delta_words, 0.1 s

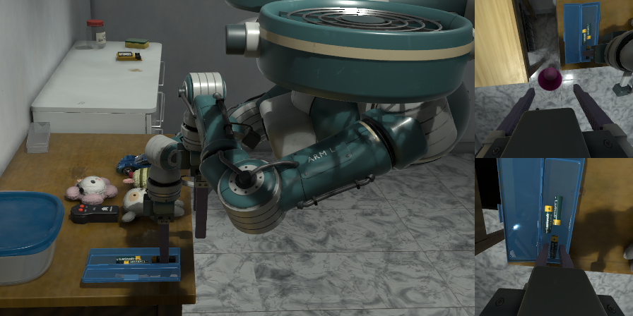R -116 667 1010, 0 100 0, -10 0 99, 20. L -40 499 875, -1 100 2, -10 -2 99, 80. Camera 1408, 2 40 92, 100 -5 0

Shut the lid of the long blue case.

R up 38 away 8 tipaway 0 L left 22 down 15 away 8 tipaway 6 ccw 1 tipleft 4
